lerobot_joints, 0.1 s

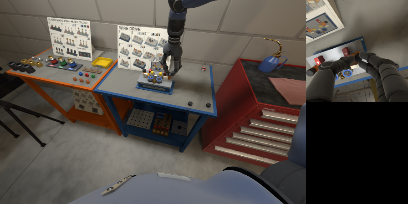R joints 128 31 -126 112 -64 24 -62, 718 -157 114, 0 1 -100, -66 -75 -1, 11, tips 0 -18 177, 15 16 178, -15 16 178. Torso joints 605. Base. Camera 132 -10 535, 63 -4 -77, -7 -100 0
{"j1.pos": 127.7, "j2.pos": 30.6, "j3.pos": -125.8, "j4.pos": 111.8, "j5.pos": -64.3, "j6.pos": 23.9, "j7.pos": -61.9, "grip.pos": 7, "thumb_x.pos": 0.0, "thumb_y.pos": -17.6, "thumb_z.pos": 176.6, "index_x.pos": 15.2, "index_y.pos": 15.6, "index_z.pos": 178.0, "middle_x.pos": -15.2, "middle_y.pos": 16.3, "middle_z.pos": 178.4, "t1.pos": 604.8, "forward.pos": 0.0, "left.pos": 0.0, "turn_left.pos": 0.0}

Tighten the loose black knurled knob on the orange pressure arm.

{"j1.pos": 126.1, "j2.pos": 31.1, "j3.pos": -123.8, "j4.pos": 111.4, "j5.pos": -66.7, "j6.pos": 23.1, "j7.pos": -36.5, "grip.pos": 6, "thumb_x.pos": 0.0, "thumb_y.pos": -16.8, "thumb_z.pos": 176.2, "index_x.pos": 15.2, "index_y.pos": 16.4, "index_z.pos": 178.6, "middle_x.pos": -15.2, "middle_y.pos": 14.3, "middle_z.pos": 177.3, "t1.pos": 604.4, "forward.pos": 0.1, "left.pos": 0.1, "turn_left.pos": 0.0}
